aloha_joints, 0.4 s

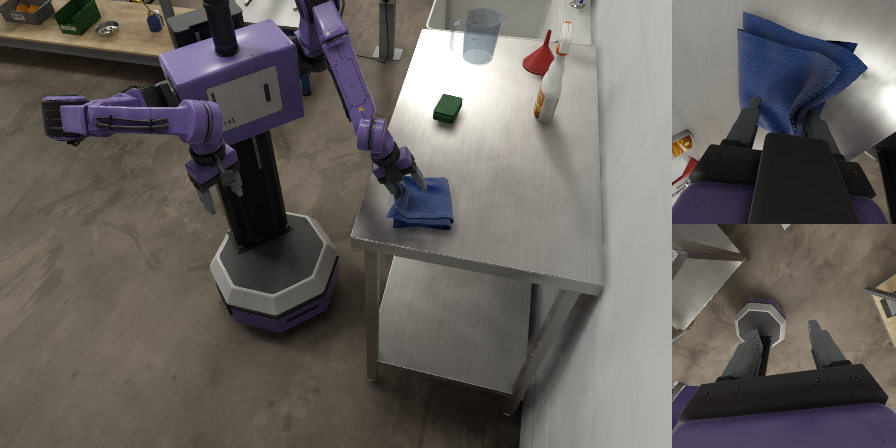R joints 137 41 66 92 83 120 -10, 487 -193 1122, 0 0 -100, 27 -96 0, 62. L joints 152 -11 4 104 -18 -46 12, 545 260 951, 24 40 -88, -46 -75 -47, 60. Torso joints 692. Camera 1306 -314 1951, -58 27 -77, 48 88 -5
[2.647, -0.191, 0.070, 1.822, -0.308, -0.794, 0.205, 0.64, 2.385, 0.710, 1.147, 1.613, 1.451, 2.097, -0.176, 0.66, 0.692]

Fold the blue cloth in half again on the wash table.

[2.586, -0.009, 0.099, 1.751, -0.240, -0.878, 0.099, 0.61, 2.384, 0.708, 1.147, 1.612, 1.451, 2.097, -0.176, 0.66, 0.692]
